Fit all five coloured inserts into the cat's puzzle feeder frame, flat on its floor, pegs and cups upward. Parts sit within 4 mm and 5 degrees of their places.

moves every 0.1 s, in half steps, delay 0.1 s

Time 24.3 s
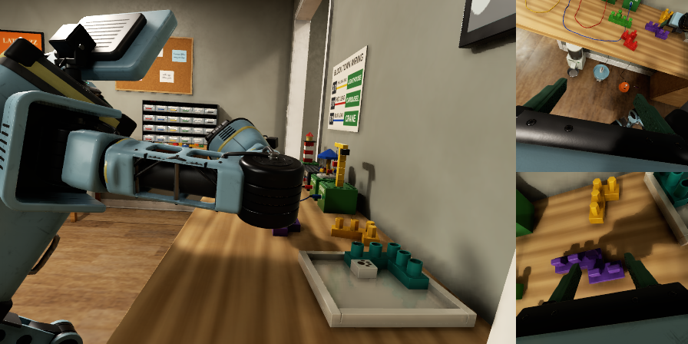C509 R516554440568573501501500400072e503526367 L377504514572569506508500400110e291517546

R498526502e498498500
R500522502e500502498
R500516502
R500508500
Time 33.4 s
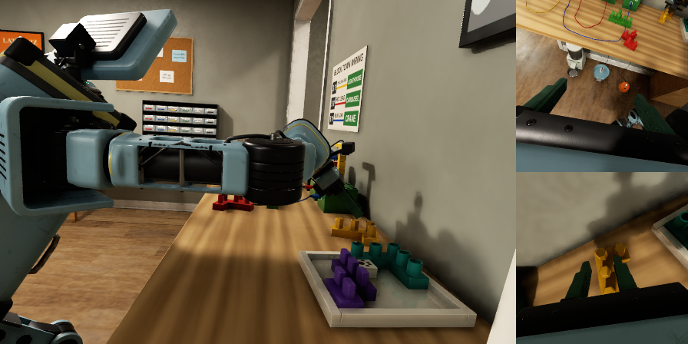C509 R562553437568571483475500403037e504520373 L377504514572569506508500400110e290517545

R498518500500496500500
R496524500
R498524500
R500522500
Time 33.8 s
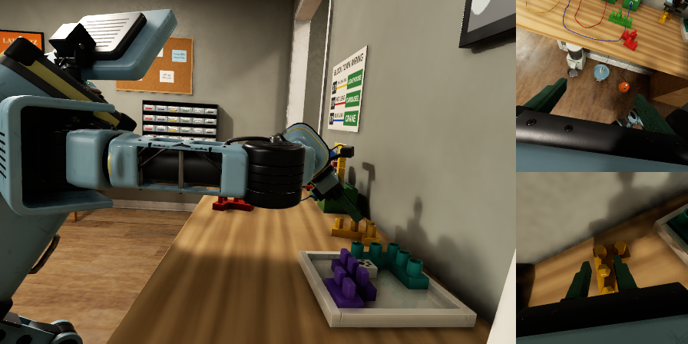C509 R562556437568571484477500403037e504521372 L377504514572569506508500400110e290517545

R500516500
R500508500
hold
hold
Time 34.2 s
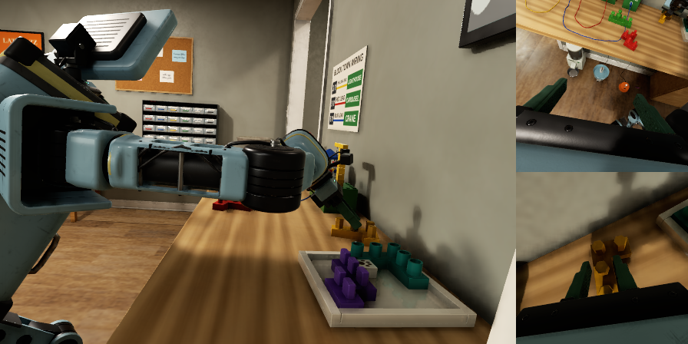C509 R562560437568571484477500403037e504522372 L377504514572569506508500400110e290517545

R500500502500500500473
hold
R500500500
hold
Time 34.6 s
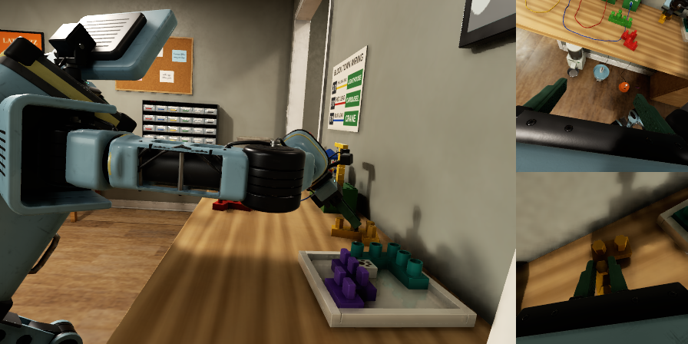C509 R562560437568571484477500403020e504522372 L377504514572569506508500400110e290517545

hold
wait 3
R500488500
R500476500
R500458500e500478500
